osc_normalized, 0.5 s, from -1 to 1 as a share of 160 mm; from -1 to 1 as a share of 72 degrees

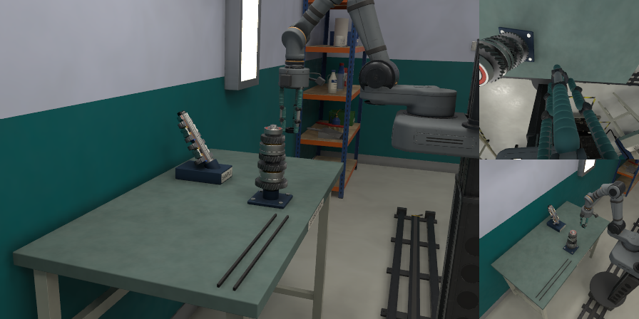R 489 -20 217, 0 0 -100, 76 -65 0, 38. Base. Camera 116 1547 516, 32 -91 -25, -94 -34 2

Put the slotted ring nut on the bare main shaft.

[0.072, 0.558, 0.371, 0.000, 0.000, 0.259, 0.55, 0.000, 0.000, 0.000]
